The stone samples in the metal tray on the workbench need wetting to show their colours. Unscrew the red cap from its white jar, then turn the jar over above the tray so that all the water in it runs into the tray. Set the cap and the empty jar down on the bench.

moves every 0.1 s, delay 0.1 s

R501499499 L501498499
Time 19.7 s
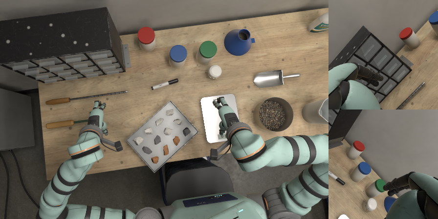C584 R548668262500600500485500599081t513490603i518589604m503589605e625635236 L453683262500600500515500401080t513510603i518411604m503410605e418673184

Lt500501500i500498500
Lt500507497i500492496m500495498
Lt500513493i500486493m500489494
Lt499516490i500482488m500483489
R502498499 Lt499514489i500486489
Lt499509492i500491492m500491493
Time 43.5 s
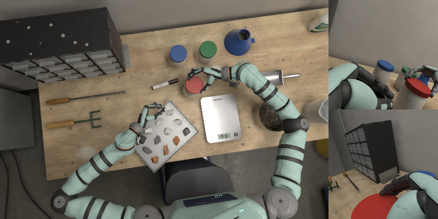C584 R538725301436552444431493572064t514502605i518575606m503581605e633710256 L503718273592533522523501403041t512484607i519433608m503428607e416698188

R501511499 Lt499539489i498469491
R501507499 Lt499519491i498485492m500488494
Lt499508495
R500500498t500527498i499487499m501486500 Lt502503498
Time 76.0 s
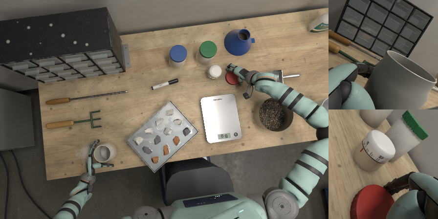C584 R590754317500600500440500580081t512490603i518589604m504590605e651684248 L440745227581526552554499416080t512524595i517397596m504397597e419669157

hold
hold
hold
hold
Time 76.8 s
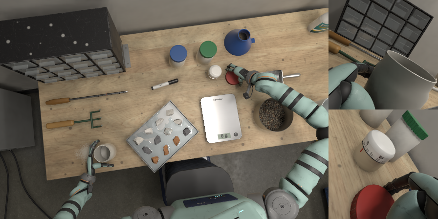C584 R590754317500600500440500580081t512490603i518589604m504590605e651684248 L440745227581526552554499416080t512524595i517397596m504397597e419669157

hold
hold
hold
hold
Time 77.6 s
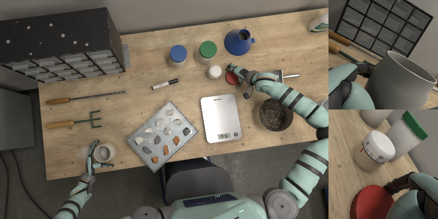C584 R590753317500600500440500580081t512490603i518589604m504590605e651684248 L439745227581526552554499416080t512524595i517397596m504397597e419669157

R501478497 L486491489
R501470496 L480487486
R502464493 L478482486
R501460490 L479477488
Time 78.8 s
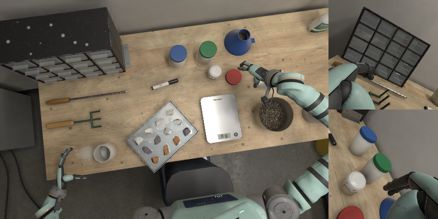C584 R591714307500600500440500580081t512490603i518589604m504590605e658668237 L421715220581526552554499416080t512524595i517397596m504397597e432650148

hold
R501498499
hold
hold
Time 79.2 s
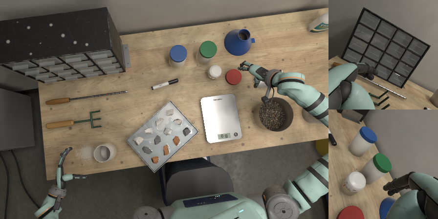C584 R591714307500600500440500580081t512490603i518589604m504590605e658668237 L421715221581526552554499416080t512524595i517397596m504397597e432650148

hold
hold
hold
hold
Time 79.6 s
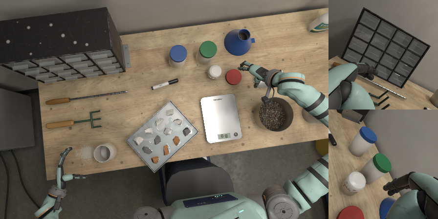C584 R591714307500600500440500580081t512490603i518589604m504590605e658668237 L421715221581526552554499416080t512524595i517397596m504397597e432650148

hold
hold
hold
hold
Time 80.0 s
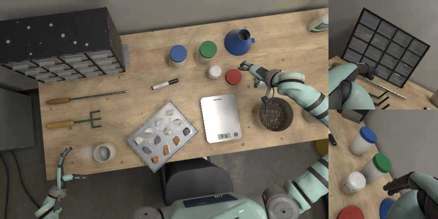C584 R591714307500600500440500580081t512490603i518589604m504590605e658668237 L421715221581526552554499416080t512524595i517397596m504397597e432650148

hold
hold
hold
hold
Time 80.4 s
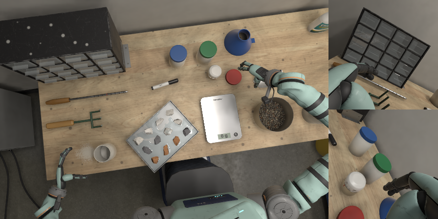C584 R591714307500600500440500580081t512490603i518589604m504590605e658668237 L421715221581526552554499416080t512524595i517397596m504397597e432650148

done
